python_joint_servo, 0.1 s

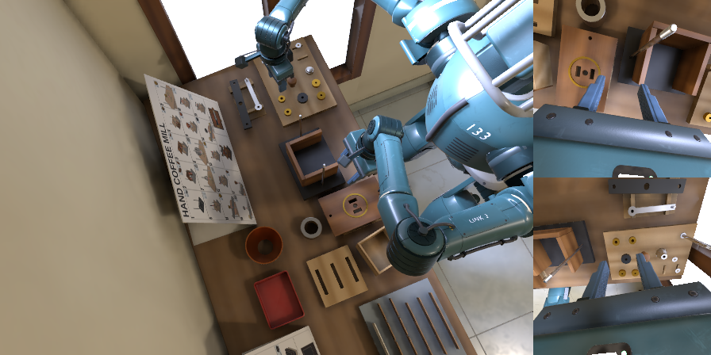R joints 81 70 -71 111 -89 101 -147, 410 -335 193, 0 0 -100, 14 -99 0, 44. L joints 106 2 -109 119 -104 76 -60, 331 -44 127, 35 -1 -94, 0 -100 1, 53. Torso joints 384. Base. Camera 576 260 1241, -3 -31 -95, -93 37 -9
right.servo_j([1.406, 1.218, -1.238, 1.943, -1.559, 1.756, -2.564])
right.gripper.move(0.044)
left.servo_j([1.848, 0.030, -1.894, 2.077, -1.807, 1.322, -1.050])
left.gripper.move(0.053)
torso.move(0.384)
base.move(0.000, 0.000, 0.000)

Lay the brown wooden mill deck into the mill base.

right.servo_j([1.406, 1.217, -1.238, 1.943, -1.560, 1.757, -2.563])
left.servo_j([1.820, 0.166, -1.893, 2.106, -1.721, 1.276, -1.180])
left.gripper.move(0.065)
